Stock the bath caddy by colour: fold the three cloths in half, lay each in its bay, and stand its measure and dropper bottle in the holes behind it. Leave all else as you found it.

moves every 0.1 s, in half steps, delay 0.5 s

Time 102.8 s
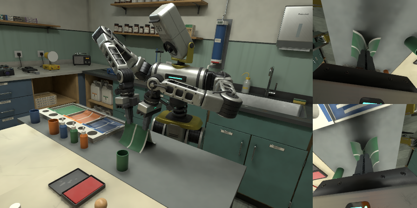C518 R475591460514599490558500582002e431499515 L494591448486598510442500419002e570551426

R500464500 L500464500
R500468500 L502468499
R500478500 L502478499
R500486500 L500486500
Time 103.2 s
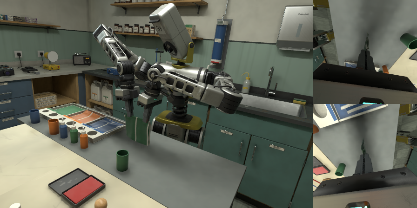C518 R475582460514599490558500582002e431497519 L494582448486598510442500419002e569546426

hold
hold
hold
hold
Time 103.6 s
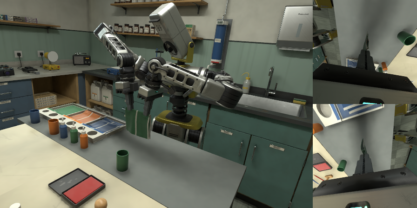C518 R476575460514599490558500582002e431495522 L494575448486598510442500419002e569542426

hold
B499500500
B490500500
B476500500
